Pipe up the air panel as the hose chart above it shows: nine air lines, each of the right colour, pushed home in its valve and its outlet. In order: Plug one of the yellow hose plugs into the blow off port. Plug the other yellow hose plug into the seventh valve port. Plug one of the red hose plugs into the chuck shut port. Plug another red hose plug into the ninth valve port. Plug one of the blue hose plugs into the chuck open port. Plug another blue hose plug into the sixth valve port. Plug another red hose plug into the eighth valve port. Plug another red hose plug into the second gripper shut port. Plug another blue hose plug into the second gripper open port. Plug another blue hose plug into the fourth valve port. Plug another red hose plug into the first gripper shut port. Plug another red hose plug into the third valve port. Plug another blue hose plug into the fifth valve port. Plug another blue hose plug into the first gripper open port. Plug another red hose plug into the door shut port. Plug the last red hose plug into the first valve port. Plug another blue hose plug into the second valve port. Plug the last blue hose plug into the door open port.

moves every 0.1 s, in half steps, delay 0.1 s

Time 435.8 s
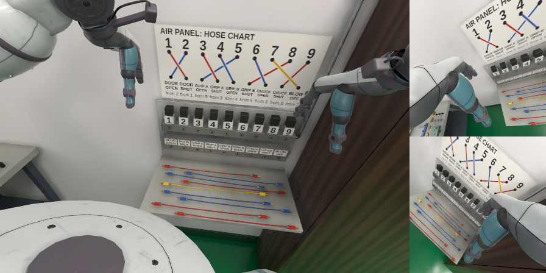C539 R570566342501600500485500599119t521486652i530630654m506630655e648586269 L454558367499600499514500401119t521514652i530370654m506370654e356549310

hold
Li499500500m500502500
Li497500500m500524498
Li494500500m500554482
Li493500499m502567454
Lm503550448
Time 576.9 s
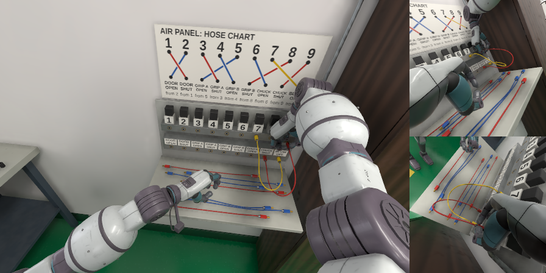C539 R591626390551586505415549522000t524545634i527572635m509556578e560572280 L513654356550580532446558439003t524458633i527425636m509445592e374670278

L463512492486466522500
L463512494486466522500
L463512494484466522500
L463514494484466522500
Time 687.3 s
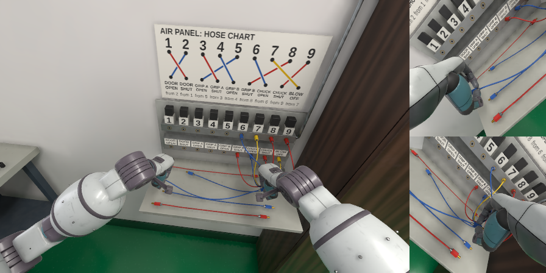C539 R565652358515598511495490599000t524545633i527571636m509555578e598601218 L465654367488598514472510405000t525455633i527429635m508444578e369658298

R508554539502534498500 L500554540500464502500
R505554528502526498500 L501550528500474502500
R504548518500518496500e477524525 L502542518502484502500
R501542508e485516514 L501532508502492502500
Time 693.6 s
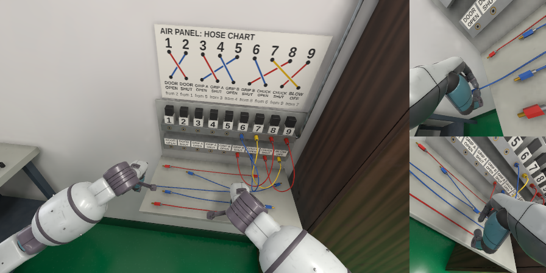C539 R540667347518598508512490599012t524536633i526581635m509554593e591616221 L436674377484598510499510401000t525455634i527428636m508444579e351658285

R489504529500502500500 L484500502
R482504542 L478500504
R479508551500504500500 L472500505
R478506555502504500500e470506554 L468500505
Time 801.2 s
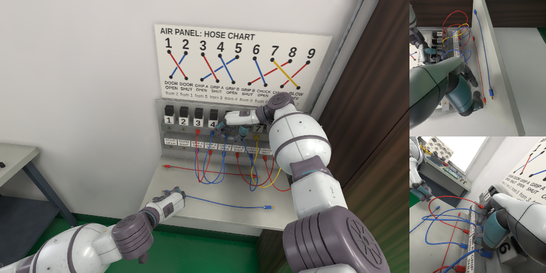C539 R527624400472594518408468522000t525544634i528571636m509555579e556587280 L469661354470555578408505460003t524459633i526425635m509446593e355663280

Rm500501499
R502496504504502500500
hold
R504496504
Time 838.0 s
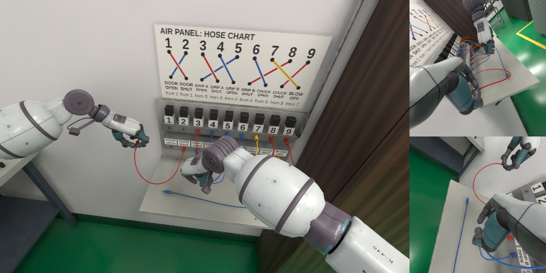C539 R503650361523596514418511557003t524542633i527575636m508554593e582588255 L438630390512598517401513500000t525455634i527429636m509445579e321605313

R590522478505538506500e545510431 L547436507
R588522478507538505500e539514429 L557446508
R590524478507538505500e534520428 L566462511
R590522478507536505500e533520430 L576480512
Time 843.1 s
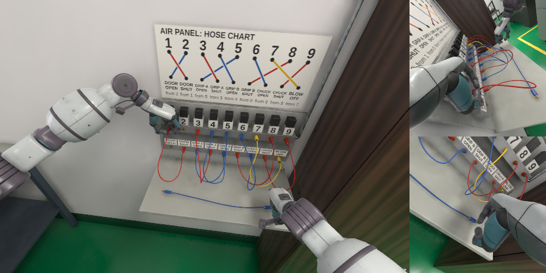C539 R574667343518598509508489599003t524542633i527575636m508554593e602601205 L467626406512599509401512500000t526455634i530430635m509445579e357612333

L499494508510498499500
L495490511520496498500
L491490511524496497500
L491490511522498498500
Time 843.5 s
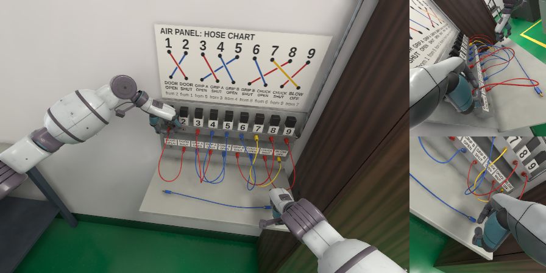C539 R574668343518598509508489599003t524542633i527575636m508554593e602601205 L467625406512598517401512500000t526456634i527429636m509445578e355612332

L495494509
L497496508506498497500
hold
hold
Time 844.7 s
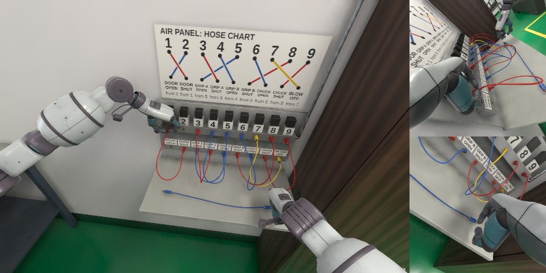C539 R574668343518598509508489599003t524542633i527575636m508554593e602601205 L466624406513596523401514499000t526457634i527427637m509445578e352613330

L500502478490502501500t499503499i499496499m500501505
L500500486492500501500i500497499m500501507
L500500496496500500500t499500499i500499499m500499509
L500500500m500500508
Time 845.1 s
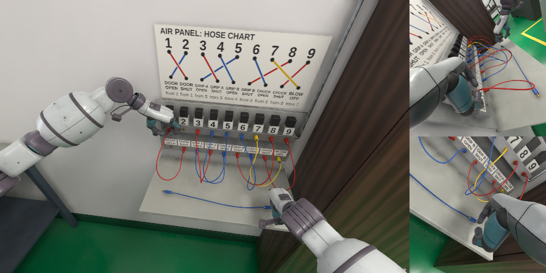C539 R574668343518598509508489599003t524542633i527575636m508554593e602601205 L466625402512598517401513499005t525460633i526424636m509446584e351613330

Lm500500507
Lt499498500i500502500m500501505
Lt500495500i501505500
Lt500495500i501505500
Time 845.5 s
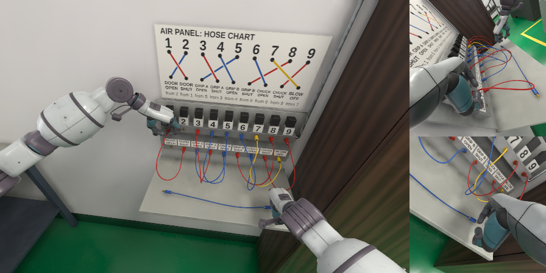C539 R574668343518598509508489599003t524542633i527575636m508554593e602601205 L466625402513598517401513500003t524459633i526425636m509446592e352613330

L502500500t500496500i501506500
Lt500497500i501505500
Lt499497500i500505500
L500500502t500497500i501505499
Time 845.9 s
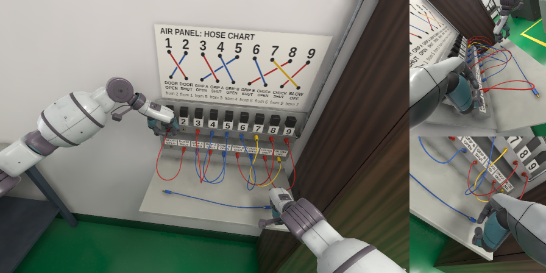C539 R574668343518598509508489599003t524542633i527575636m508554593e602601205 L466625402513598517401513500000t524454633i528432636m509446592e352613330

L501500508t500496500i501505499
L502500514t500496500i501505499
L502500518t499500500i500501500
L500500522t499496498i500504498m500500499
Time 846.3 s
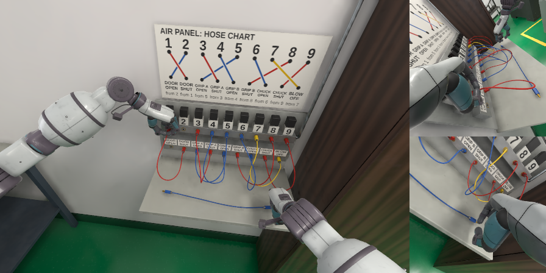C539 R574667343518598509508489599003t524542633i527575636m508554593e602601205 L467625403513598517401513500000t526452634i528435636m509446592e353613331

L499500528t499493496i501507496m500500496
L498500532t499490495i502509495
L498502532t498492496i501506496m500500496
Lt498493497i500505497m500500496
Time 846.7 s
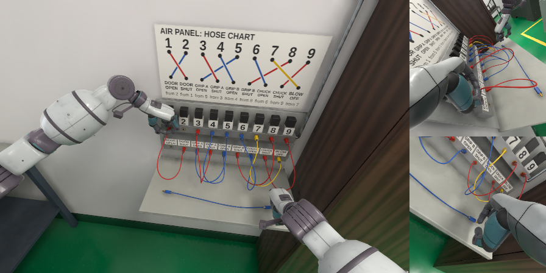C539 R574667342518598509508489599003t524542633i527575636m508554593e602601205 L467624405513598517401513500000t528453634i530436636m509446589e354612332

Lm500500496
Lt498492496i500507496m500500496
Lt498493497i500506497m500500496
Rt500498500i500502500 Lt498494498i500504498
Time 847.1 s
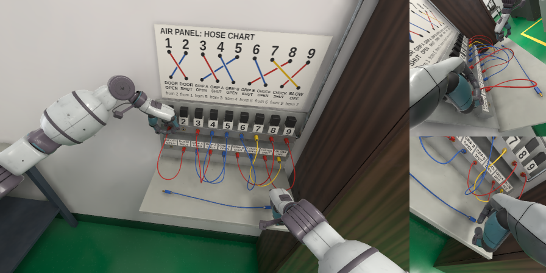C539 R574667342518598509508489599003t524542633i527575636m508554593e602601205 L467624405512598517401513500000t527453634i528436635m509446584e354613332

Rt500494500i499505500 L498504522t498498498i500499499m500500501
Rt500494500i499506500 L498502520t498506500i499490500m500499505
L498502516t498511500i498484500m500500505
L497498510t497512501i497483501m500499508
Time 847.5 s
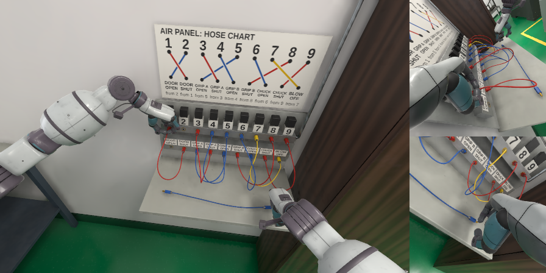C539 R574667343518598509508489599010t524537633i526580636m508554593e602601205 L467625405512598517401513500000t527455632i528434633m509445585e354613332

L498496504i497482503m500500506
L501496490t499503500i499495501
R500502504 L498486484
R501504510 L496476484i500503500
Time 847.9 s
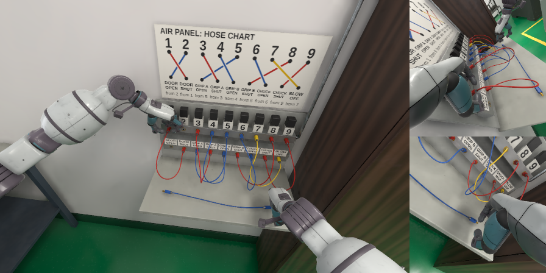C539 R574668344518598509508490599012t524536633i526581636m508554593e602602205 L466624405513598517401513500014t524465633i525417635m509445592e353612332

R502508518 L496470480
R503512524 L493468471i500501500
R500510522 L483470454
R502506516 L469476435
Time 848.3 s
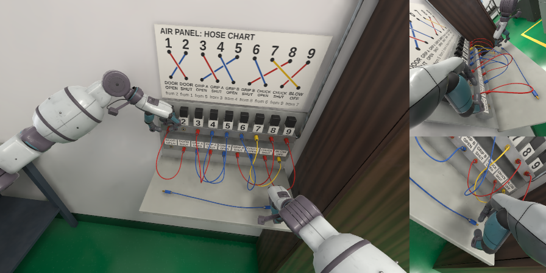C539 R575670347518598509508490599012t524536633i526581636m508554593e601603208 L465618400512598518401513499013t524465633i526419635m509445592e351611331

R501502508 L449486423e419482463
L435494423500500500500e404474452
L438506430500494500500
L451518441498488500500
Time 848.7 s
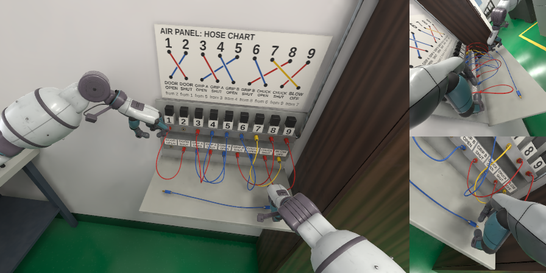C539 R575670349518598509508489599012t524536633i526581636m508554593e600603210 L454615385512598519401513499013t524465633i526419635m509445592e336607324

L475532456496478500500
L497538468498470500500
L511546475498464500500
L514546476500462498500
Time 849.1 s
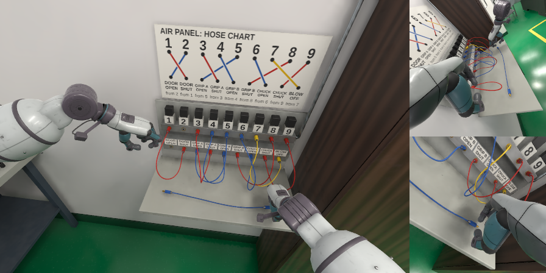C539 R575670349518598509508489599012t524536633i526581636m508554593e600603210 L450622376509598519403512481013t524465633i526419635m509445592e323604316

L515548476500460498500
L515548476500460500500
L516548478500462500500
L516550478500462500500
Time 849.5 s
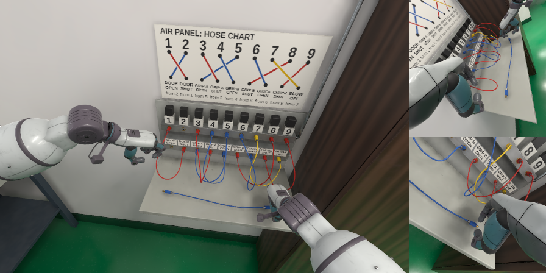C539 R575670349518598509508489599012t524536633i526581636m508554593e600603210 L453632371504598520412512454013t524465633i526419635m509445592e323609313

L516548478500460502500
L515548476500460502500
L516548478500460502500
L515550476500462502500
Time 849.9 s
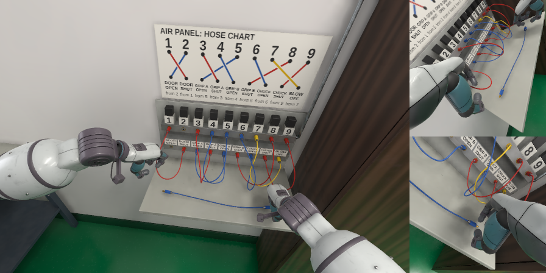C539 R575670349518598509508489599012t524536633i526581636m508554593e600603210 L456641367498598519428512432013t524465633i526419635m509445592e329620311

L516550478500462502500
L516550478500460502500
L516550478500460502500
L517550476500460504500
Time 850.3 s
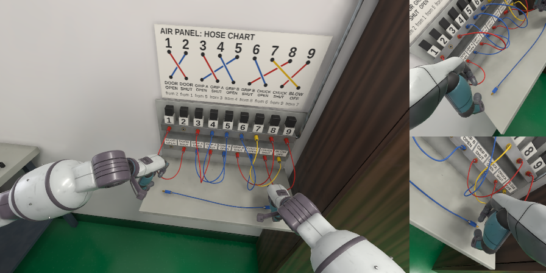C539 R575670349518598509508489599012t524536633i526581636m508554593e600603210 L458651362493598517450512414013t524465633i526419635m509445592e339633308

L517550476498460504500
L516550478498462502500
L514550484500464502500
L513546493500466504500
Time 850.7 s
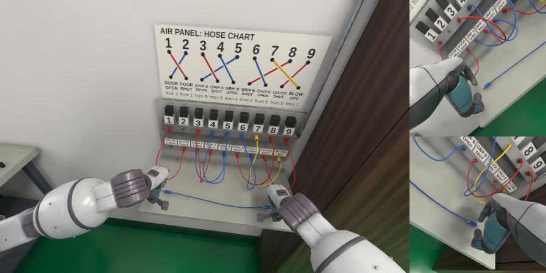C539 R575670349518598509508489599012t524536633i526581636m508554593e600603210 L461662358488598514475510404013t524465633i526419635m509445592e352645304

L513540509500472504500
L513534527500482502500e537514504
L510524535500490502500
L505514532
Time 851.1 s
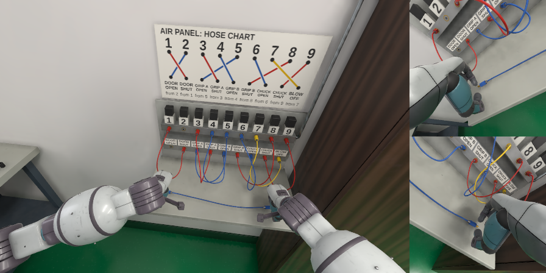C539 R575670349518598509508489599012t524536633i526581636m508554593e600603210 L464669360485598512492510401013t524465633i526419635m509445592e361652302

L502506518
hold
hold
R494504505498500500500t500502500i500498500 L505504508498500500500t500499500i500502500
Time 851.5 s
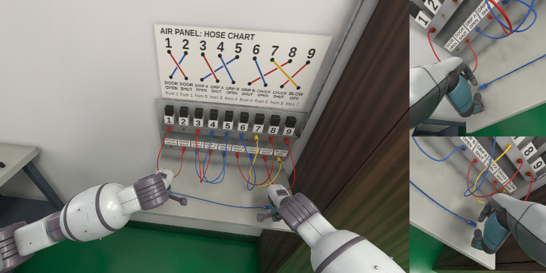C539 R575670349518598509508489599012t524536633i526581636m508554593e600603210 L464670364484598511493510401013t524465633i526419635m509445592e363652303

R489510513t500501500i500499500 L512510517496502500500t500496500i500505500
R484516522496498498500t501503499i501497499m500500499 L519518528496502500500
R484520522494498499500t501500500m500501500 L524524532496502500500t500496500i500503500
R486522518i500499500 L519526524t500501499i500501499
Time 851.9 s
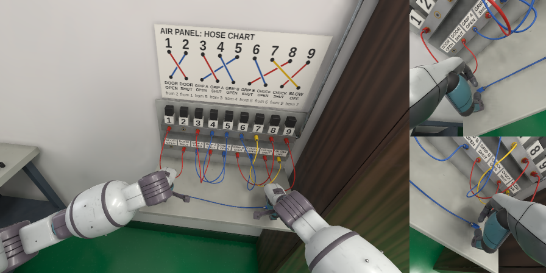C539 R573672352518598507508492599009t524538633i526580635m508554592e599605213 L467673367484598509492508401007t524462633i526423636m509445592e366652304

R493524509t500501499i500497499m500500499e494504515 L511526513498500500500t501499498i501503498m500500499
R496520502t500505498i501494498m500499496e497502506 L502520504t500501500i500499500m500500501
R498512500t499502500i500498500m500500501e496502502 L500514502i500501500
Rm500500501e498504500 Lt500497499i500503499m500500498
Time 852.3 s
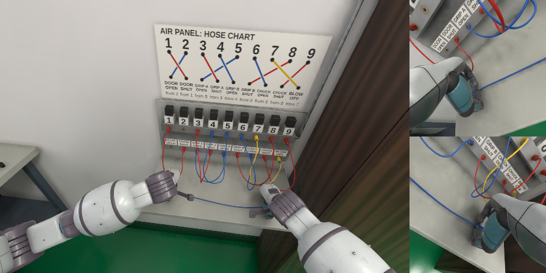C539 R571677353518598506507493599005t525540632i527575634m508554590e597606217 L469678370484598508492506401006t524461632i527424635m509445592e369653304

Rt500502500i500498500m500500499 L500504500t500499501i500499501m499500500
Rt500498500i500500501m500500501
Rt500500501i500501500 Lt500500501
Rt500499501 Lm500500501
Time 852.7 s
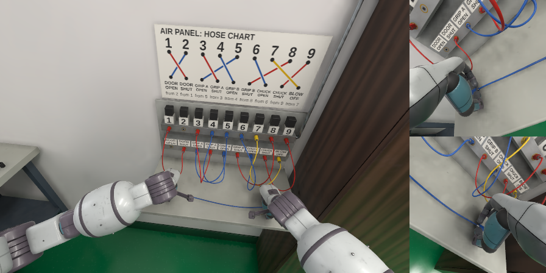C539 R571677353518598506507493599004t524540632i527575635m508554591e597606217 L469678370484598508492507401005t524460633i527424635m508445592e368653304

R500502500
L498502500
R500502502
Li499500500
R500502500
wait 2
Rt500504500i500497500 L500504500t500497500i500503500
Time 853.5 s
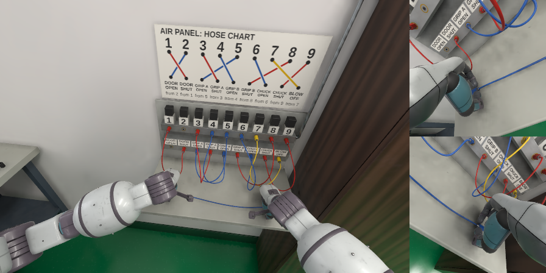C539 R571677353518598506507493599005t524540633i527577635m508554593e597606217 L469678370484598508492507401005t524460633i526424635m508445593e368653304

Rt500505500i500496500 Lt500495500i501505500
Ri500496500
Rt500499500i500499500 Lt500501500i500501500
Rt500501499i500498499m500500499 Lt500498499i500503499m500500499
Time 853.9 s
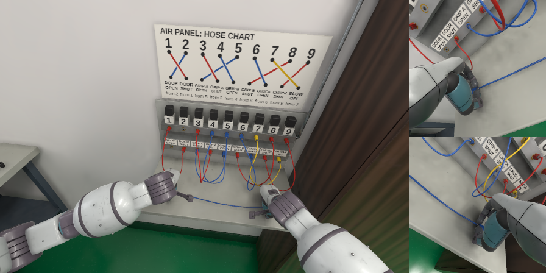C539 R571677353518598506507493599000t524544633i527574635m508554593e597606217 L469678370484598508492507401000t524457633i527426635m508445593e368653304

R502500502m500500497 L502502500m500500497
R502494502t501503499i501497499m500500496 L502496500m500501496
R500486500m500500496 L500488500m500500496
R500476500m500500497 L500476502t501497499i501503499m500500496
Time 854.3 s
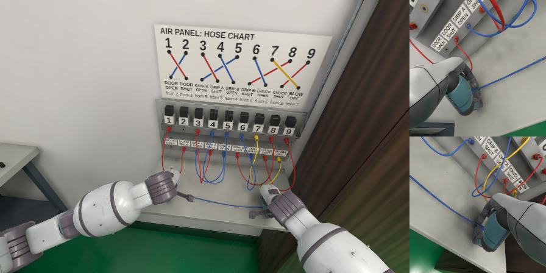C539 R571677353518598506507493599000t524544633i527573635m508554590e597606217 L469678370484598508492507401000t524457633i527427635m508446590e368653304

R500472500t500503499i500497499m500500497 L500472500t501497499i501503499m500500496e500488514
R500478502m500500497 L500480500m500500496e499490510
Rt500504499i500497499m500500496 Lt500497499m500500496
Rt500503499m500500496 Li500503499m500500496
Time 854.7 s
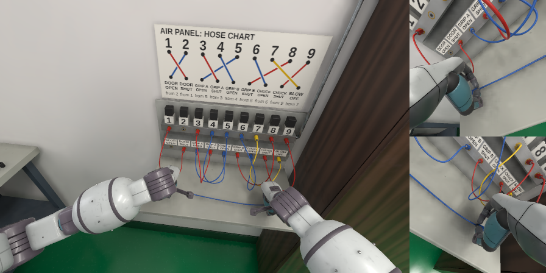C539 R571672353518598506507493599000t524544633i527573635m508554586e598604217 L469673370484598508492507401000t525456633i527428635m508446585e368651306

Rm500500496 Lm500500497
Rm500501497 Lm500499497
hold
L500500500
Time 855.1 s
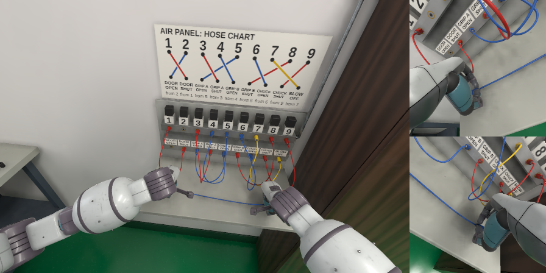C539 R571672354518598506507493599000t524545633i527573635m508555581e598604217 L469674370484598508492507401000t524456633i527428636m508445581e369651306

R500498500
hold
hold
hold
R500514498
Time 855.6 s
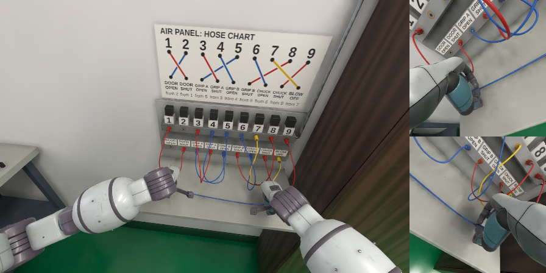C539 R571672354518598506507493599000t524545633i527573635m508555581e598604217 L469674370484598508492507401000t524456633i527428636m508444580e369651306

R500524498t500503499m500500499
R500528500
R500518502
R500512500
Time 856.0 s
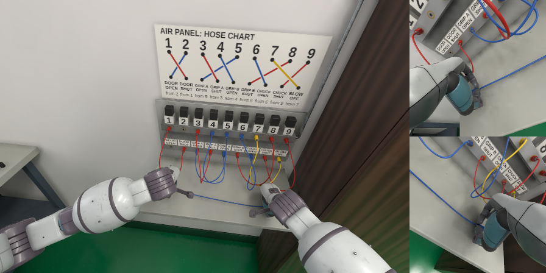C539 R571676354518598506507493599000t524545633i527573635m508555580e597606217 L469674370484598508492507401000t524456633i527428636m508444580e369652306

hold
R500502498
hold
Rm500500499
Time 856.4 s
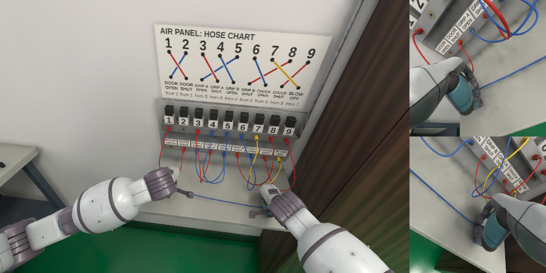C539 R571677353518598506507493599000t524545633i527573635m508555580e597606217 L469674370484598508492507401000t524456633i527428636m508444580e369651306

Rt500501500i500499500
Rt500499500i500501500m500500501
Rm500500501
Rt500498500i500501500
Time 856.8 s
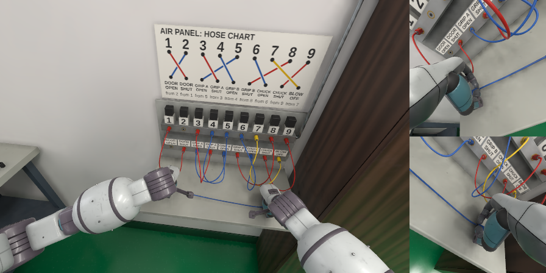C539 R571677353518598506507493599000t524545633i527573635m508555580e597606217 L469674370484598508492507401000t524456633i527428636m508444580e369651306

Rt500498500i500501500
Rt500496500i499504500
Rt500492500i499508500m500499503
Ri499506500m500500507
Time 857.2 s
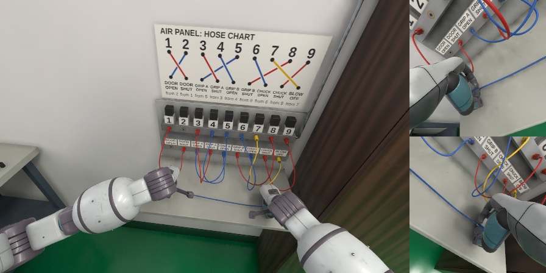C539 R571677353518598506507493599004t524542633i526576635m508555580e597606217 L469674370484598508492507401000t524456633i527428636m508444580e369651306

Rm500500507
Rt500498501m500500508
Rm500499506
R500498500
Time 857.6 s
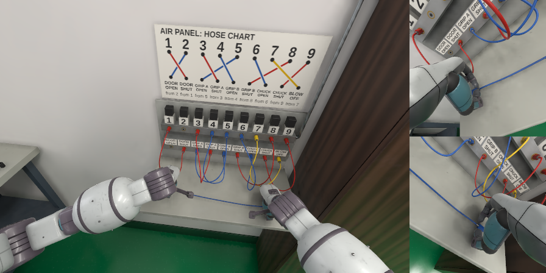C539 R571677353518598506507493599012t524536633i526581635m508555589e597606217 L469674370484598508492507401000t524456633i527428636m508444580e369651306

R504492496m500500502
R507486491
R512476483502500500500m500500501
R515468476504498500500m500500501
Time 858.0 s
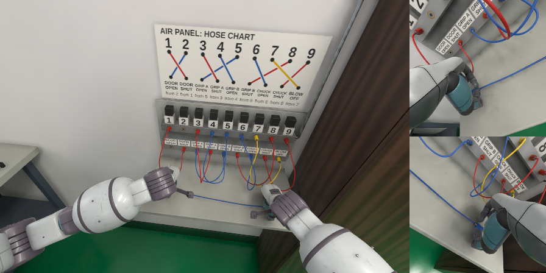C539 R572675352518598506507493599012t524535634i526581635m508554592e597606216 L469674370484598508492507401000t524456633i527428636m508444580e369651306

R517470476504498502500
R512478483
hold
R500496500500500500500
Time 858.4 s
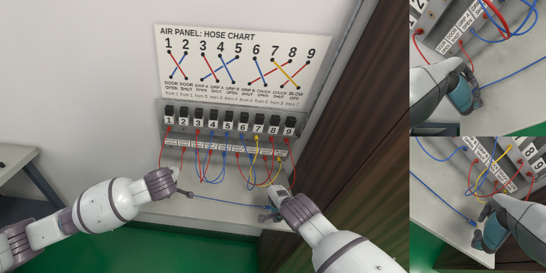C539 R575670348518598509507490599012t524535634i526581635m508554593e600603210 L469674370484598508492507401000t524456633i527428636m508444580e369651306

hold
R500500500
R500502500t500502500i500498500
R495506507500506500500t500505500i500495500
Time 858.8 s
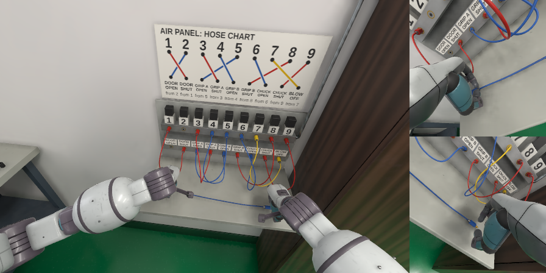C539 R575670348518598509507490599012t524535634i526581635m508554593e600603209 L469674370484598508492507401000t524456633i527428636m508444580e369651306

R488510515498512500500t500502499i500498499m500500499
R479516524496516498500t500499500i500499500m500501500e482516540
R477522529496518498500t500501500i500499500m500501500e479518547
R482526522498516498500t501500499i501497499m500500499e480518536
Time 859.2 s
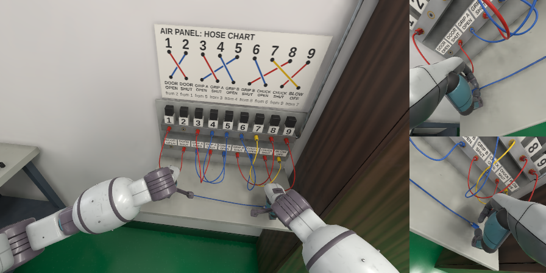C539 R572672351518598505515492599009t524537633i526578635m508555593e598605214 L469674370484598508492507401000t524456633i527428636m508444580e369651306

R491526511t501500500i500499500m500499500
R498518502500504500500t501500500
R498514498t500504499i500497499m500500499
R500508500t500501500i500500501m500500501
